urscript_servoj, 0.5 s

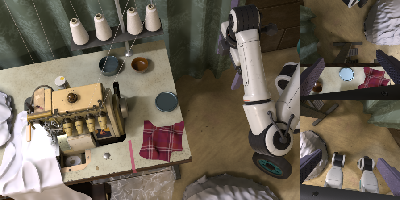R joints 99 3 -84 93 -81 96 -88, 367 63 239, 0 0 -100, 0 -100 0, 128. L joints -11 78 45 137 -74 115 -84, 265 360 261, 8 -7 -99, -76 64 -11, 120. Torso joints 338. Camera 59 939 1174, 33 -34 -88, -81 -58 -8
servoj([1.7276, 0.0455, -1.4631, 1.6296, -1.4067, 1.6736, -1.5409]) # right
rq_move(0) # right
servoj([-0.1982, 1.3538, 0.7813, 2.3942, -1.2850, 2.0089, -1.4715]) # left
rq_move(16) # left
set_torso([0.338])

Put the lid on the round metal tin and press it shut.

servoj([1.7292, 0.0449, -1.4622, 1.6287, -1.4054, 1.6753, -1.5408]) # right
servoj([-0.4969, 1.2472, 1.0112, 2.3332, -1.4281, 1.9097, -1.3330]) # left
rq_move(22) # left
